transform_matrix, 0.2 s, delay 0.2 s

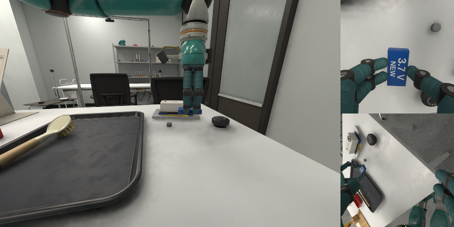R 437 -257 959, 23 60 -77, -27 -72 -64, 109, tips 0 -64 145, 12 63 146, -12 62 147. L 488 107 843, -1 0 -100, 95 30 -1, 25, tips 0 22 145, 12 -21 146, -12 -21 146. Base. Head 22 17. Camera 177 36 918, 88 36 -29, 38 -92 0
right matrix: 0.935 -0.272 0.226 0.437 -0.354 -0.717 0.601 -0.257 -0.001 -0.642 -0.767 0.959; gripper: 0.109; thumb: 0.000 -0.064 0.145; index: 0.012 0.063 0.146; middle: -0.012 0.062 0.147
left matrix: -0.303 0.953 -0.006 0.488 0.953 0.303 -0.001 0.107 0.001 -0.006 -1.000 0.843; gripper: 0.025; thumb: 0.000 0.022 0.145; index: 0.012 -0.021 0.146; middle: -0.012 -0.021 0.146
base: 0.000 0.000 0.000
head: 0.390 0.299

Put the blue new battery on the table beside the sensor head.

right matrix: 0.935 -0.272 0.227 0.436 -0.354 -0.716 0.601 -0.257 -0.001 -0.643 -0.766 0.960; gripper: 0.110; index: 0.012 0.063 0.147
left matrix: -0.325 0.946 0.005 0.510 0.946 0.325 -0.005 0.048 -0.006 0.003 -1.000 0.808; gripper: 0.011; thumb: 0.000 0.015 0.143; index: 0.012 -0.015 0.145; middle: -0.012 -0.016 0.145
head: 0.393 0.297
